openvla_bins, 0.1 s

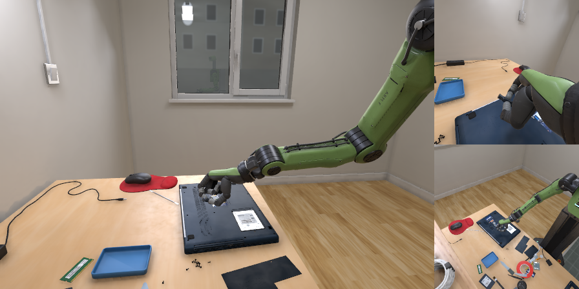R -31 172 681, -46 89 -3, -75 -37 54, 0, tips 17 35 106, 19 56 107, 7 44 63, -10 42 56. Camera 1181, 1 -96 -27

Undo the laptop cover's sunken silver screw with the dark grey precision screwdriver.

127 124 127 116 127 136 0 128 128 128 128 128 128 128 128 128 128 128 128
